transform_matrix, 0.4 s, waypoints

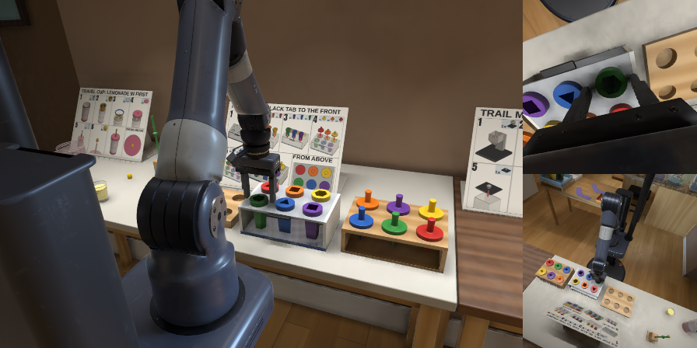R 459 66 110, 0 0 -100, 0 100 0, 66. Base. Camera -326 -326 596, 81 39 -43, 41 -91 -6
matrix: -1.000 0.004 -0.002 0.459 0.004 1.000 0.004 0.066 0.002 0.004 -1.000 0.110; gripper: 0.066
base: 0.000 0.000 0.000

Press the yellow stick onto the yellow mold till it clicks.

matrix: -1.000 0.004 0.004 0.475 0.004 1.000 0.001 -0.005 -0.004 0.001 -1.000 0.141; gripper: 0.042
